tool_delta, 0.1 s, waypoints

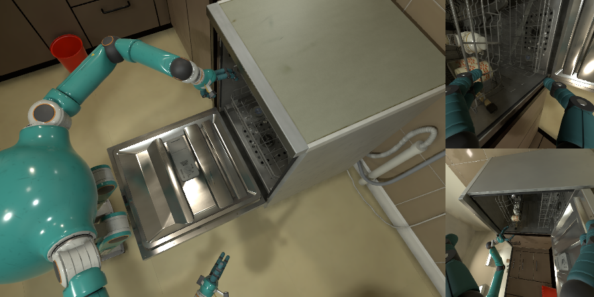R 32 1122 49, 50 -18 85, 8 98 16, 126, tips 0 -102 126, 12 102 129, -12 101 130. L 14 918 658, 56 78 26, -71 62 -33, 101, tips 0 49 145, 12 -68 144, -12 -70 143. Camera 1540, 2 92 40, 100 -2 0

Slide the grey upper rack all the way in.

R500501499501500500500t500500500i500500500m500501499 L500504497499500500478t500499500i500520503m500522504
